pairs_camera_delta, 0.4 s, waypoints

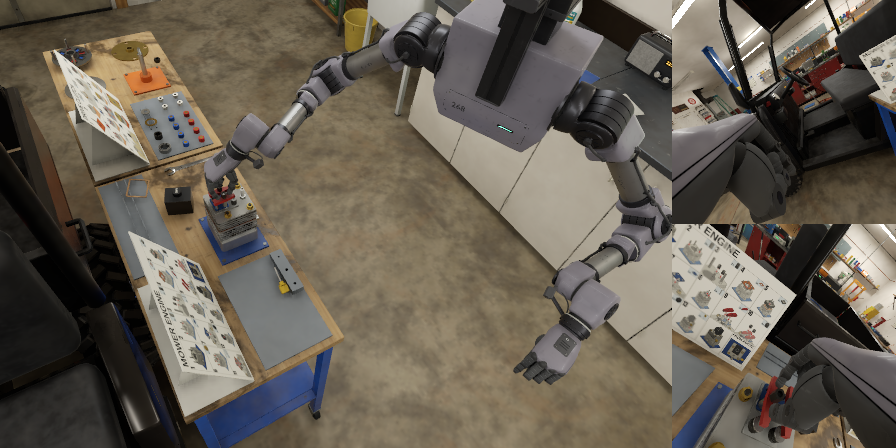R -332 -92 1357, -9 60 80, -90 30 -32, 11, tips 15 28 125, 22 65 126, 5 43 74, -11 40 66, -27 38 59. L 413 328 1036, -39 70 60, 58 -32 75, 0, tips 21 -44 80, 20 -47 125, 5 -44 74, -11 -40 66, -27 -37 60. Base. Camera 1256, 9 -61 -78

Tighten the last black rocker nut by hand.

R: position x=-2 y=+1 z=-2 rotation rx=+2.7 ry=-23.0 rz=-30.2 grip=+1 thumb thumb_x=+0 thumb_y=+0 thumb_z=+0 index index_x=+0 index_y=-1 index_z=+0 middle middle_x=+0 middle_y=+0 middle_z=+0 ring ring_x=+0 ring_y=+0 ring_z=+0 little little_x=+0 little_y=+0 little_z=+0 | L: position x=+0 y=+0 z=+0 rotation rx=-0.1 ry=+0.0 rz=-0.1 thumb thumb_x=+0 thumb_y=-1 thumb_z=+0 index index_x=+0 index_y=+0 index_z=+0 middle middle_x=+0 middle_y=+0 middle_z=+0 ring ring_x=+0 ring_y=+0 ring_z=+0 little little_x=+0 little_y=+0 little_z=+0 | base forward=+0 left=+0 turn_left=+0.0
